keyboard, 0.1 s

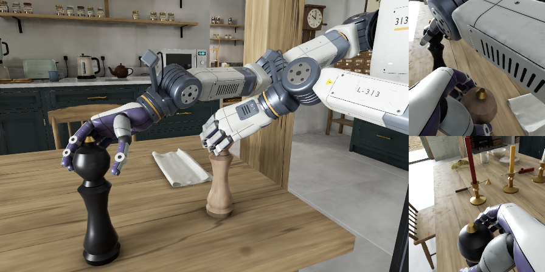R -194 178 451, -21 70 -68, -96 -3 26, 78, tips 15 0 124, 21 94 126, 4 93 125, -13 94 121, -28 94 107. L 40 178 612, -23 75 62, 94 0 35, 50, tips 15 -14 124, 21 -80 125, 4 -78 125, -12 -71 121, -28 -73 109. Base. Camera 365, 0 27 96, 100 0 0

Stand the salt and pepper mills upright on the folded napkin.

R> x24 L> x15
